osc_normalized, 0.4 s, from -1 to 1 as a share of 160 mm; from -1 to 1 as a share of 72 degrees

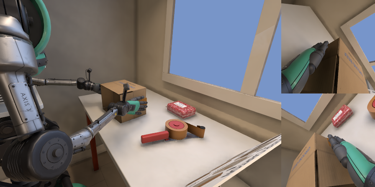R 476 -31 118, 35 93 -13, 86 -38 -33, 30, tips 56 104 74, 27 144 97, 4 153 102, -17 144 99, -40 123 85. L 480 165 120, 31 -94 -13, -88 -34 33, 29, tips 56 -104 74, 26 -143 97, 4 -153 102, -18 -145 98, -40 -123 85. Base. Camera 39 -647 435, 61 72 -34, 77 -64 1

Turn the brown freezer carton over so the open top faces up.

[-0.046, 0.137, -0.074, -0.003, -0.155, 0.004, 0.39, 0.000, 0.000, 0.000, 0.000, 0.000, 0.000, 0.000, 0.000, 0.000, -0.005, -0.008, 0.004, 0.000, 0.000, 0.000, -0.053, -0.131, -0.078, -0.003, -0.154, 0.003, 0.38, 0.000, 0.000, 0.000, 0.000, 0.000, 0.000, 0.000, 0.000, 0.000, 0.000, 0.000, 0.000, 0.000, 0.000, 0.000, 0.000, 0.000, 0.000]
